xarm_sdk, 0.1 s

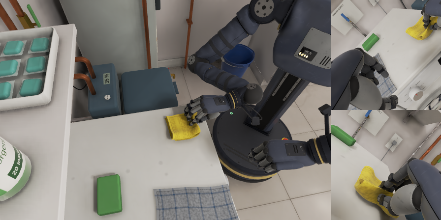R 495 -247 887, 45 -42 -79, 58 -53 62, 4, tips 16 42 123, 23 58 128, 4 62 127, -13 76 122, -27 80 109. L 551 -8 977, 10 -18 -98, -46 86 -21, 22, tips 15 -21 124, 15 -73 126, 6 -43 74, -10 -40 66, -22 -40 59. Camera 892 -103 1568, -46 -32 -83, -57 82 0
right.set_servo_cartesian([495.0, -247.1, 887.3, 141.8, 0.2, 47.2])
right.set_gripper_position(33)
right.move_thumb(16.3, 41.6, 123.3)
right.move_index(22.6, 58.3, 127.8)
right.move_middle(3.9, 62.3, 126.9)
right.move_ring(-12.6, 75.6, 121.8)
right.move_little(-27.3, 80.4, 109.1)
left.set_servo_cartesian([551.1, -8.4, 977.4, -167.9, 0.0, -151.8])
left.set_gripper_position(195)
left.move_thumb(14.9, -21.0, 124.1)
left.move_index(15.3, -72.8, 125.7)
left.move_middle(6.4, -43.3, 74.3)
left.move_ring(-9.9, -39.9, 66.2)
left.move_little(-21.6, -39.6, 59.2)

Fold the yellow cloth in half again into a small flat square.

right.set_servo_cartesian([495.7, -248.1, 897.3, 140.9, 0.9, 47.2])
right.set_gripper_position(0)
right.move_thumb(21.9, 80.0, 98.6)
right.move_index(17.9, 26.0, 113.2)
right.move_middle(4.1, 58.4, 125.7)
right.move_ring(-12.8, 75.3, 121.9)
right.move_little(-27.2, 80.5, 109.0)
left.set_servo_cartesian([551.0, -8.3, 977.6, -168.0, 0.0, -151.8])
left.set_gripper_position(196)
left.move_thumb(15.0, -20.7, 124.0)
left.move_index(15.5, -73.1, 125.2)
left.move_middle(6.4, -43.2, 74.5)
left.move_little(-21.3, -39.6, 58.5)
